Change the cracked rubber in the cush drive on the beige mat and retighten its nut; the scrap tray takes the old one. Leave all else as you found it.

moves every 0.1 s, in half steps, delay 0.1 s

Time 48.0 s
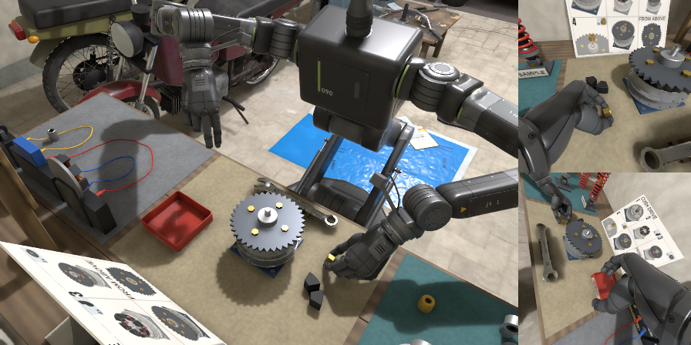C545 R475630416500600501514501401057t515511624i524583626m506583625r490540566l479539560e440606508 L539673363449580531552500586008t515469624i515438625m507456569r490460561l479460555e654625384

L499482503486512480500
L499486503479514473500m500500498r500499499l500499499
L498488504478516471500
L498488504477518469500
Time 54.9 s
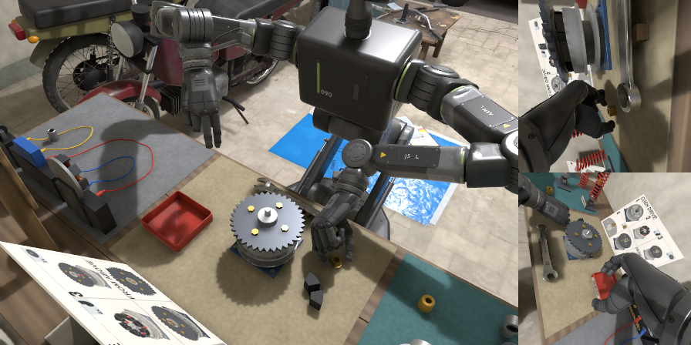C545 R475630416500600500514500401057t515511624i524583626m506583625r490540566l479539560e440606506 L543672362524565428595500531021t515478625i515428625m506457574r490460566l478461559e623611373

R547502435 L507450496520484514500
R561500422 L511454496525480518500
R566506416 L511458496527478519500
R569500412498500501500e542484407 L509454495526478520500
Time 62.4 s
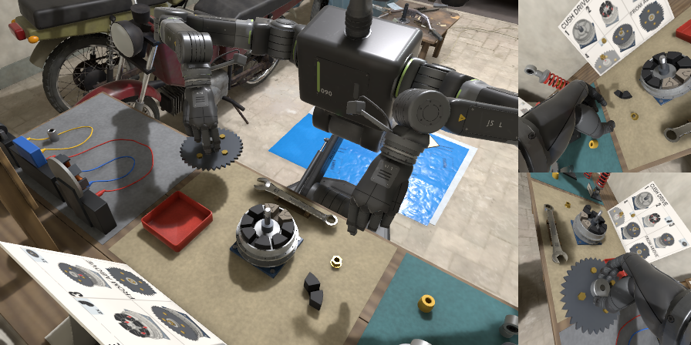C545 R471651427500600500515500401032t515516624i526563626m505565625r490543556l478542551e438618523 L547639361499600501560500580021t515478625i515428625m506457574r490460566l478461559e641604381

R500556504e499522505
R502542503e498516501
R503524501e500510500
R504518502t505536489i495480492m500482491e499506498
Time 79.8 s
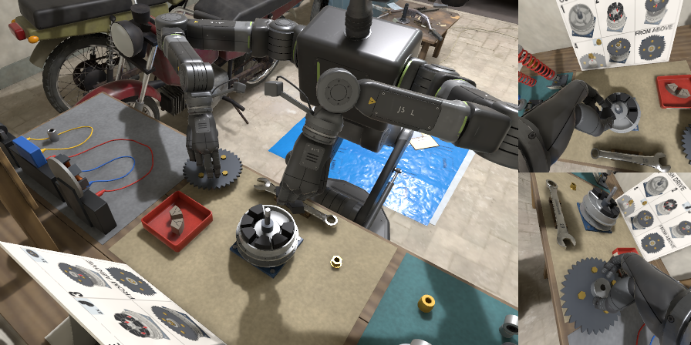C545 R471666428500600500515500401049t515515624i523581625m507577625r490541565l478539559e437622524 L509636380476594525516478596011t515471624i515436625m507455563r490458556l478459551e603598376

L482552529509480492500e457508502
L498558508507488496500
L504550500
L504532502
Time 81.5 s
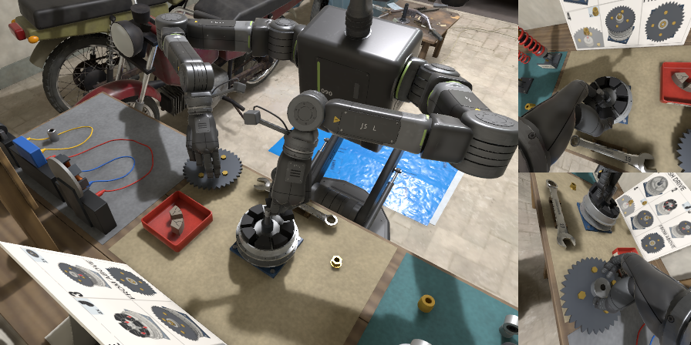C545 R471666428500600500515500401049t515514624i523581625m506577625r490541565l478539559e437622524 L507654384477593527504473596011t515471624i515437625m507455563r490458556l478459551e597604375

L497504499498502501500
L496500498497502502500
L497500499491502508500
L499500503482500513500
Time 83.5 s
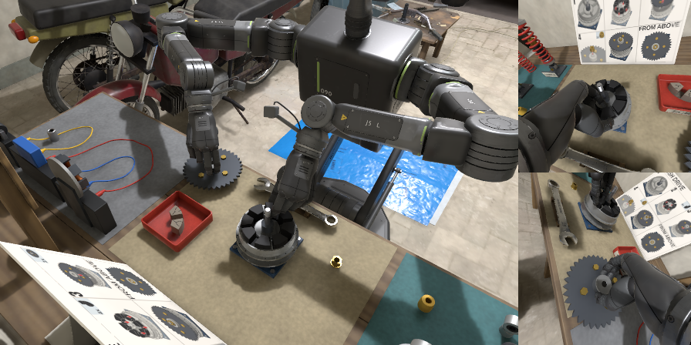C545 R471666430500600500514500401033t515524624i523573625m505573624r490541561l480539555e437622526 L507655385460591503507500600015t515474624i515433625m507455563r490458556l478459551e600604374

Rr500500497l500500498 L503436498500510496500i500498500m500501502r500500502l500501501
Rl500500498 L510434494498520489500m500501506r500500504l500501503e525468506
L521440485496530486500t500501500i500499500r500501503l500501503e539472507
Rr499501498l500501499 L549470466496536481500i500499500m500500506r500501506l501501506e568494501
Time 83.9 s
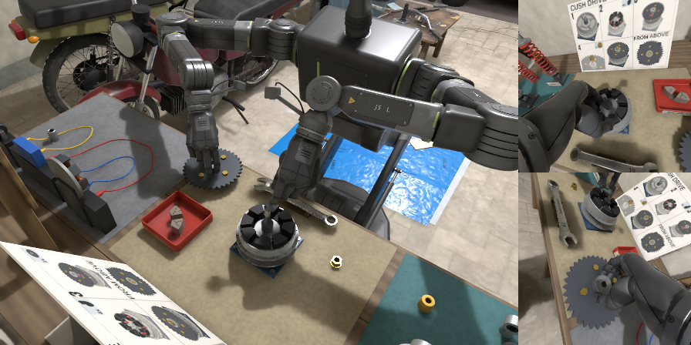C545 R471666430500600500515500401033t515524624i524572625m505572625r491540558l479539553e437622526 L509643384466594507519500598017t515475624i515431625m507456568r490459560l478460554e605599376

L576504448494538482500m500500502e595520495
L591528438493536481500m500500502r500500504l500501504e605536496
Rr500502499l500501499 L592530436491536482500m500500502r500500502l500500502e603538504
L594530439491536482500r500500502e599538510
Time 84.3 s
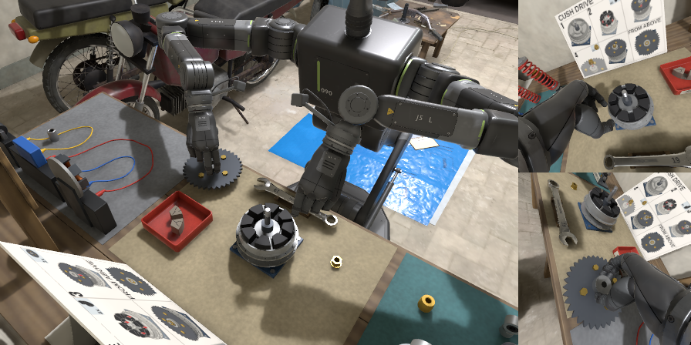C545 R471666430500600500514500401033t515524624i523572625m505572625r490542556l479540552e438622526 L525646373481598509543500590018t515476624i515430625m507456571r490460565l479461559e624604375

L592528443491536485500m499500502e596536517
L579536453488536484500m499500502
L558546465488536484500
L532564483488534484500
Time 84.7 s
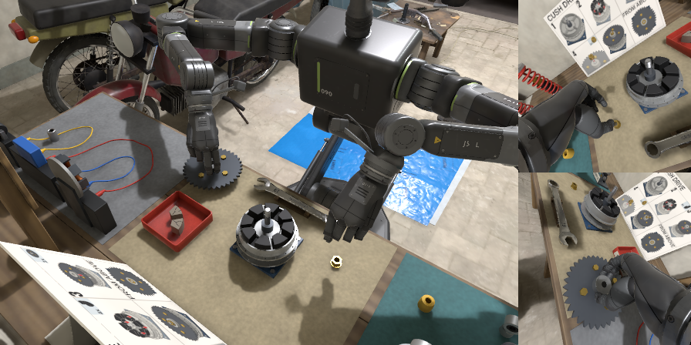C545 R471666430500600500514500401033t515524624i523572625m505572625r490543556l478541551e437622526 L541654363493600505563500577018t515476624i515430625m506457573r490460566l479461559e639610378

L513574495490530487500m500500501
L501570502493520492500
L498550501496510498500
L498526501
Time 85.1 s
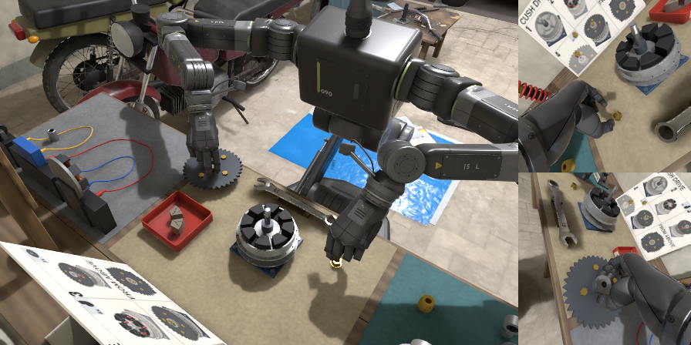C545 R471666430500600500514500401033t515524624i523572625m505572625r490543556l478541551e437622526 L543667362500600501574499567018t515476624i515430625m506457574r490460566l479461559e640615378

hold
L501500502
hold
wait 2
R501482502
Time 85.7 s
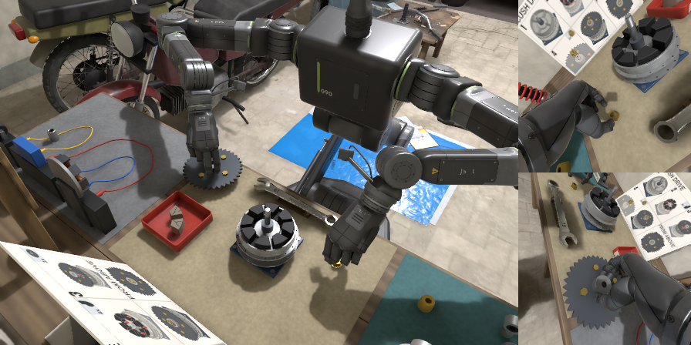C545 R471666430500600500514500401033t515524624i523572625m505572625r490543556l478541551e437622526 L542668362500600501574500567018t515476624i515430625m506457574r490460566l479461559e640616378

R501464502
R502444499
R504430495
R512414486
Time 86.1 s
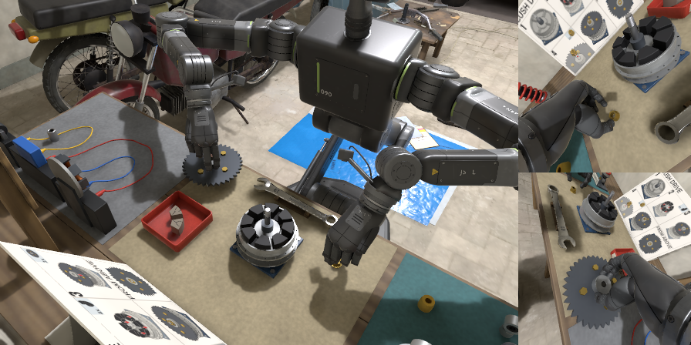C545 R471659430500600500515500401033t515524624i524572625m505573625r490543556l478541551e437620525 L542668362500600501574500567018t515476624i515430625m506457574r490460566l479461559e641616378

R518406475
R524398462e504454444
R524402458e508450439
R526402459e511450440
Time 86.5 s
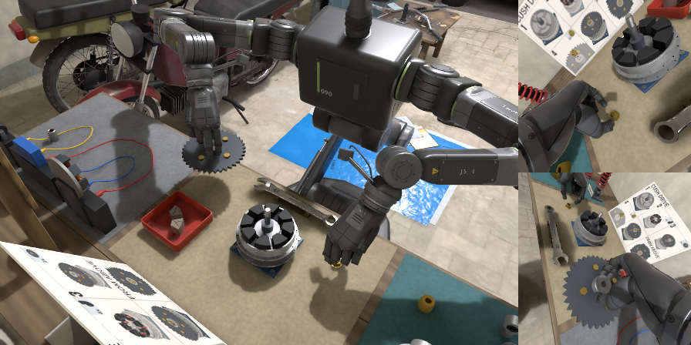C545 R475642423500600500515500401033t515524624i524572625m505573625r490543556l478541551e438612516 L542668362500600501574500567018t515476624i515430625m506457574r490460566l479461559e641616378

R531408458t501531489i498488497l500501500e514452438
R540430446e519458426
R550456428e525466413 Le497494499
R556480415e530474405
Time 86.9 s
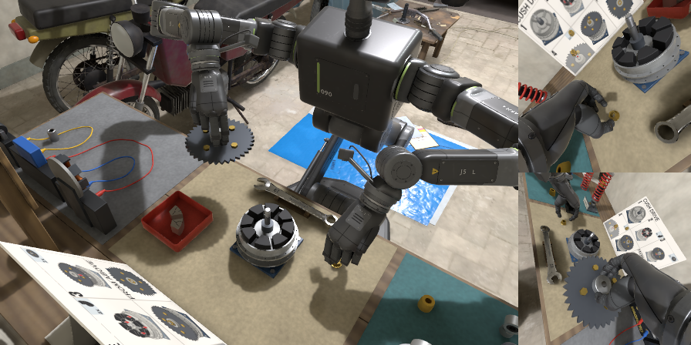C545 R482629413500600501515501401033t515524624i523572625m505573625r490543556l478542551e442604502 L542668362500600501574500567018t515476624i515430625m506457574r490460566l479461559e641616378

R560490409498498501500e536478404
R560494409e541484405
R560494409e548490404
R561490410e554490407
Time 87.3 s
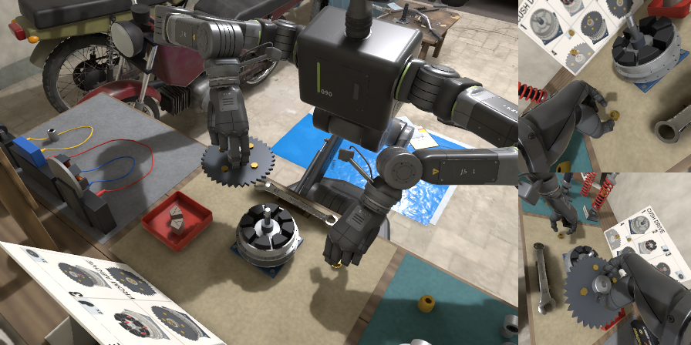C545 R493629394500600501516501401033t515524624i523572625m505573625r490543556l478542551e450601483 L542668362499600501574500567018t515476624i515430625m506457574r490460566l479461559e641615378

R560492413e559492411 L499500503500502500500
R553494417e559494420 L499502503500510500500
R544498429e553500436 L501506502498518501500
R528512453e535506458 L502512503498522501500
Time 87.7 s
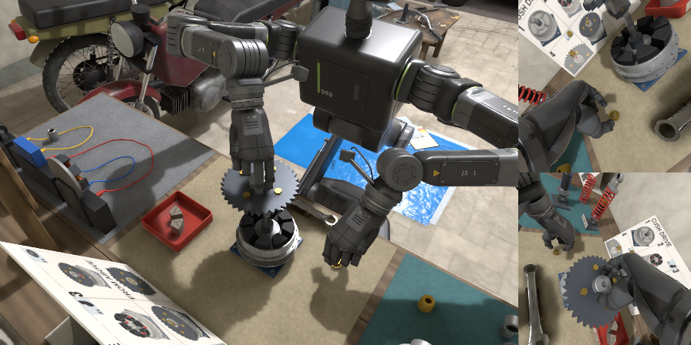C545 R504630378500600501516501401033t515524624i523572625m505573625r490543556l478542551e461600467 L543669362499600501578500563018t515476624i515430625m506457574r490460566l479461559e641616378

R516524476e516512476 L500516504499522498500
R504532495e500516493 L500520507500516500500
R501528502e497518495 L500524507500508500500
R500510504e497508499 L500510504
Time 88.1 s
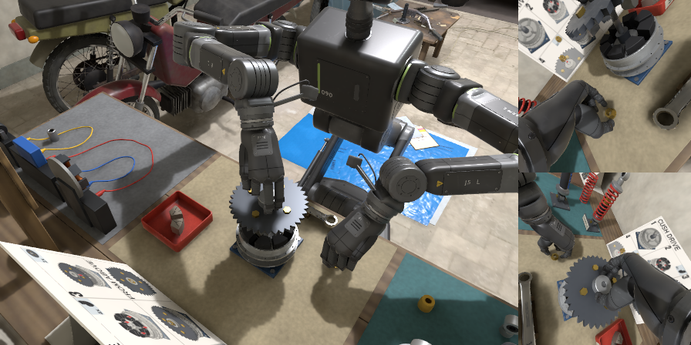C545 R506636374500600501515501401033t514525624i523572625m505573625r490543556l478542551e462602465 L543673362499600500584500554018t515476624i515430625m506457574r490460566l479461559e642617378

R501500506500498500500e501504497
Re500502500
hold
L499498503
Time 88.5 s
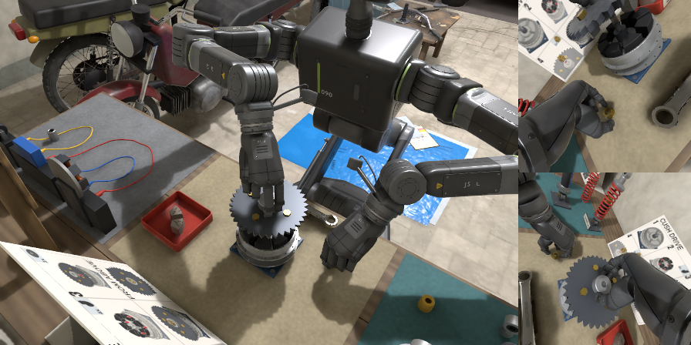C545 R506637374500600501516501401033t514525624i523572625m505573625r490543556l478542551e462603465 L543674362500600500584500554018t515476624i515430625m506457574r490460566l479461559e643618378

hold
hold
R499490505m501481492 L498498504
hold
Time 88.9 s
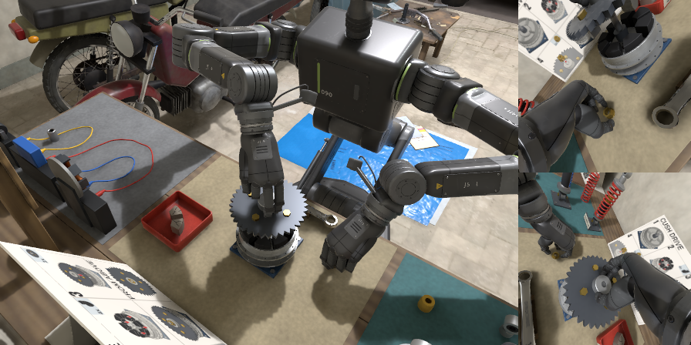C545 R506637374500600501516501401033t514524624i523572625m506573625r490543556l478542551e462603465 L543674362500600500584500554018t515476624i515430625m506457574r490460566l479461559e642618378

hold
hold
R499492503
R498494501498502501500
R499496498496506500500
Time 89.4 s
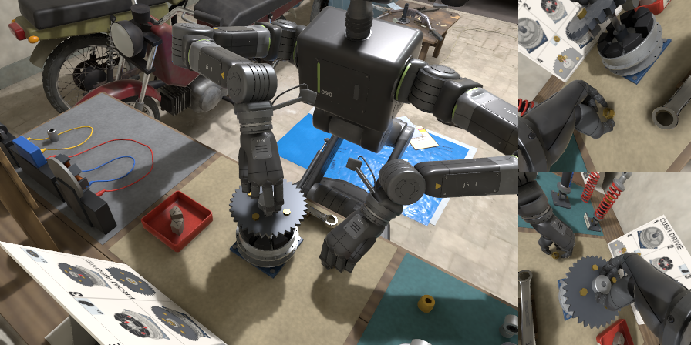C545 R506637374500600501516501401033t514524624i524572625m507573625r490543556l478542551e462603465 L543674362500600500584500554018t515476624i515430625m506457574r490460566l479461559e642618378

hold
R501494502
R498494501
R498496501
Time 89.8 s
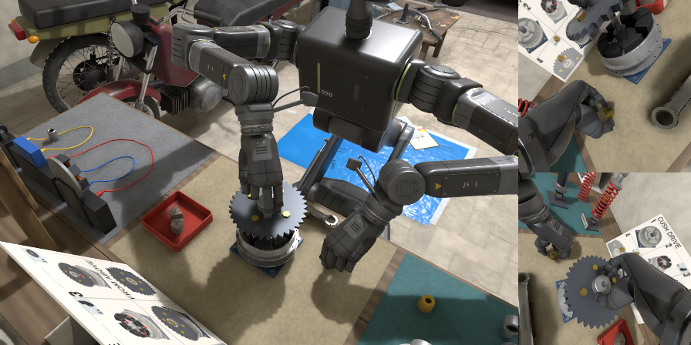C545 R506638374500600499514499401033t514524624i524572625m507573625r490543556l478542551e461603465 L543674362500600500584500554018t515476624i515430625m506457574r490460566l479461559e642618378

R500496500
R503496501
R502496503
hold
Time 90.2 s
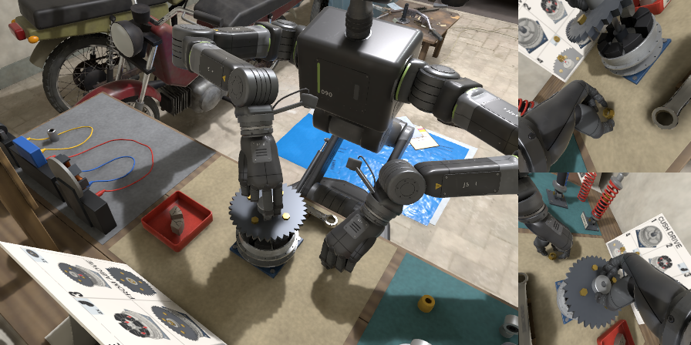C545 R506639373499600499514499401033t514524624i524572625m507573625r490543556l478542551e462604464 L543674363500600500584500554018t515476624i515430625m506457574r490460566l479461559e642618378

R497498507t504530489
R495498508
R496500505
R498504504
R501504502
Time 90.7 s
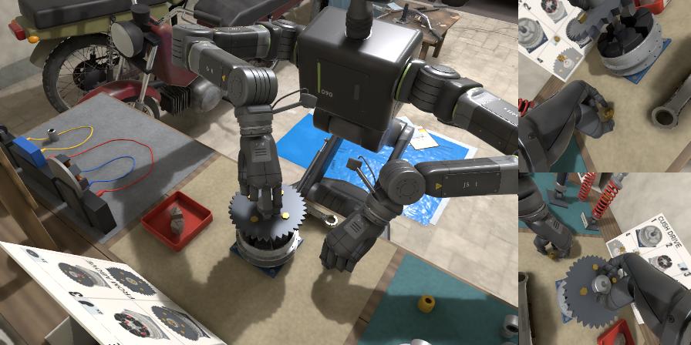C545 R505639374500600499514499401033t516524624i524572625m507572625r490543556l478542551e461604465 L543674363500600500584500554018t515476624i515430625m506457574r490460566l479461559e642618378

R502502499
R503500501
R501502502
R501504502
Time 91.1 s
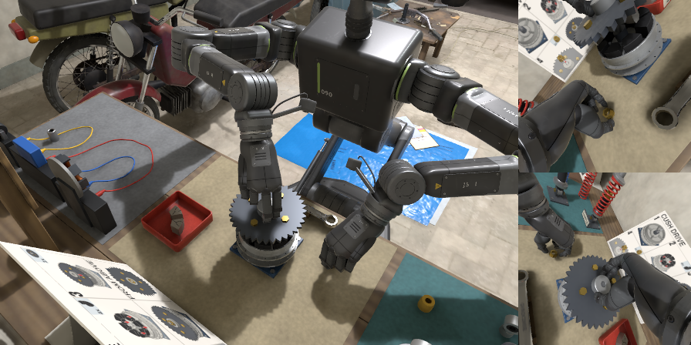C545 R505642374499600500514500401033t516524624i524572625m507572625r490543556l478542551e461605465 L543674363500600500584500554018t515476624i515430625m506457574r490460566l479461559e642618378

R501504502
R501502502498496501500
R501500502500494500500
R500500500500500500500e502498499
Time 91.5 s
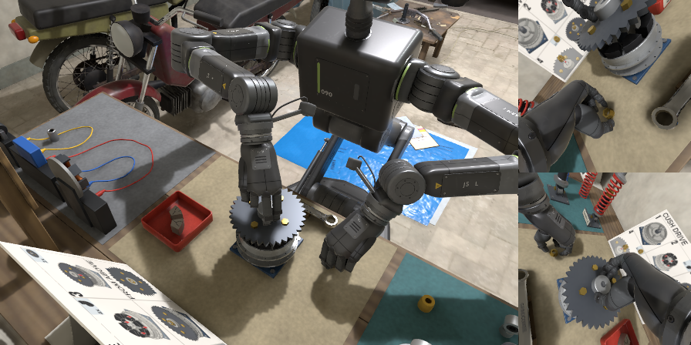C545 R505644374499600500515500401033t516524624i524572625m507572625r490543556l478542551e460607464 L543674363500600500584500554018t515476624i515430625m506457574r490460566l479461559e642618378

R501494502497510499500e504490500
R501494502497508499500e503494498
R500494500497500499500t501531489e502502499
R500500500e501508497
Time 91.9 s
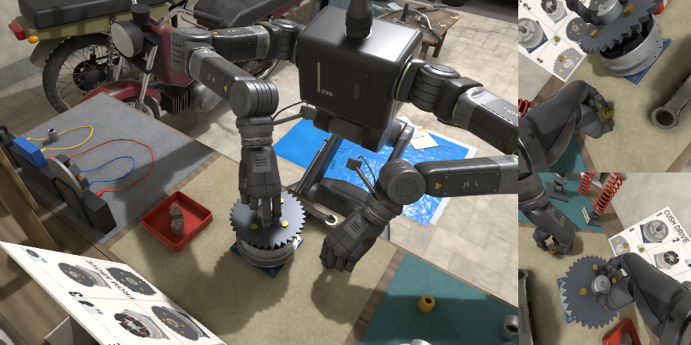C545 R505645374499600500512500401033t516524624i524572625m507572625r490543556l478542551e461606465 L543674363500600500584500554018t515476624i515430625m506457574r490460566l479461559e642618378

R500500500e501504497
R500502500e501504497
R500506500e500506496
R500502500e501504497
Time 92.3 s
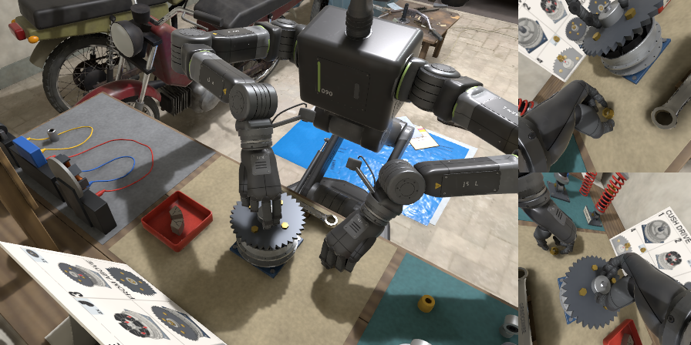C545 R505648374500600500513500401033t515523624i524572625m507572625r490543556l478542551e460607465 L543675363500600501584500554018t515476624i515430625m506457574r490460566l479461559e642618378

R501504502e501506497
R500498500e503502498
Re502502496
hold
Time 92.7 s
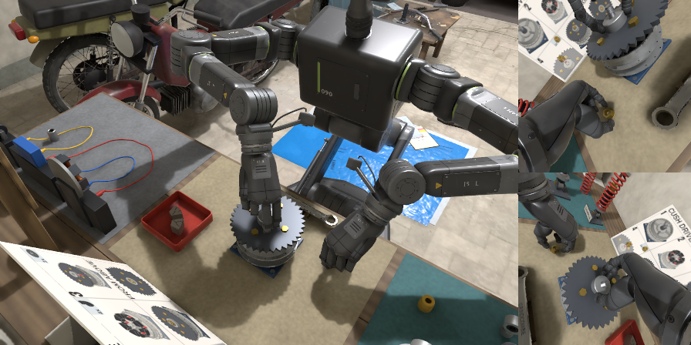C545 R505649374499600499513500401033t515523624i524572625m507572625r490543556l478542551e460608465 L543674363500600500584500554018t515476624i515430625m506457574r490460566l479461559e642617378

hold
hold
R499492503
hold
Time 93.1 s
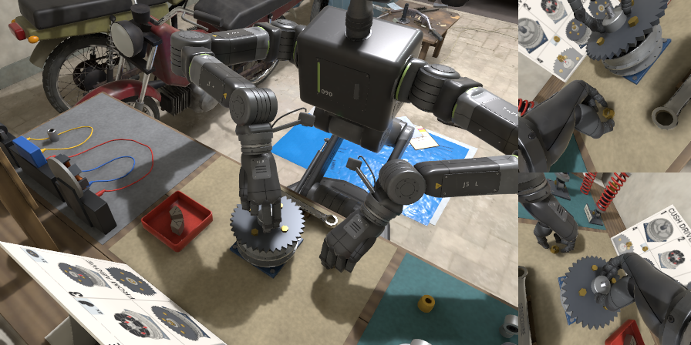C545 R505649374499600499513499401033t515523624i524572625m507572624r490543556l478542551e460608465 L543674362500600500584500554018t515476624i515430625m506457574r490460566l479461559e642618378

hold
R499492503500500500500
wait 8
Rt501528491i498491498m499485494 Li500501500
R499498503t500512497i499496499m500493498 L502496503500502500500t500494500i500507500
Rt500499500i500501500m501500500 Lt500492500i500508500
Rt500499500i500501500m501501500 Lt500496500i500504499m500500499r500500499
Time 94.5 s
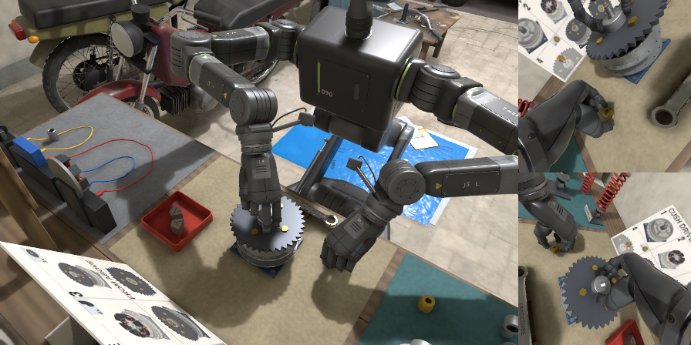C545 R505649374499600499513499401035t515522624i524573625m507572625r490543556l478542551e460608465 L543674363500600501585500553010t515471624i515435625m506457574r490460566l479461559e642618378

Rt500499500i500502500m500502500 Lt500501501i500502500m500499500r499500500
R500494504t500499500i500502500m500502500 Lt500498500i500504500
R502476503t500496500i500504500m500504500 Lt500497500i500503500m500500501
R502456503t500489500i500509500m500509500r500500503l500500503 Lt500495500i500503500
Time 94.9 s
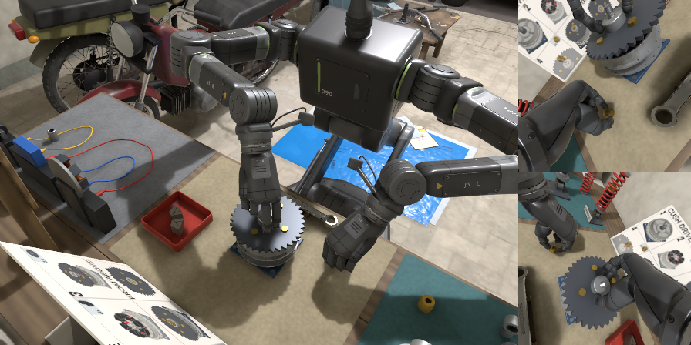C545 R505648374500600499513499401041t516519624i524576625m507576625r490543556l478542551e460608465 L543674363500600501585500553008t515470624i515438626m506456574r489460566l479461559e642618378

R502438503m499509500r500499504l501498505 Lt500496499i500504499m500500499
R497430507t500494500m499505500r500498507l501497504 Lt501491497i502510497m500500497r501500497l500500498
R478436529l501498504 Lt501486496i502514495
R456450559r500500503l500499504e465478551 L499494503t501487496m500500497r500500497l501500497
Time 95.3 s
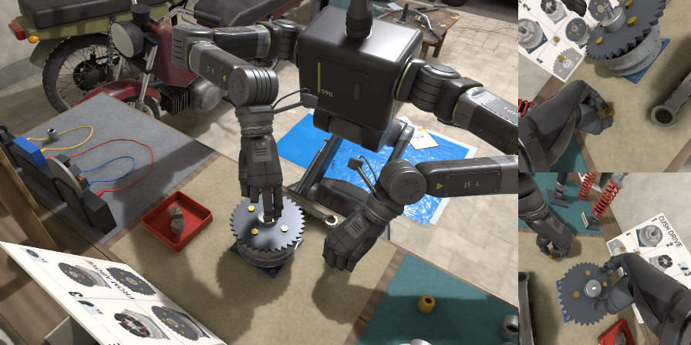C545 R505636375499600499513500401058t515510624i524583625m506584625r490541563l479539556e461603466 L543674363500600501585500553006t515469624i516439625m506456572r490460564l479461558e642618378

R437466586r500500502l500500503e444488578 L498480501t501486496i502514496m500500497r500500497
R432480601r500500502e438498591 L498460501m500500497r500500497l501499498
R432492604e440512594 L500434500500498500500m500500497r500500497l500500498
R433494603502498499500r500499501e446516597 L499412498500496500500
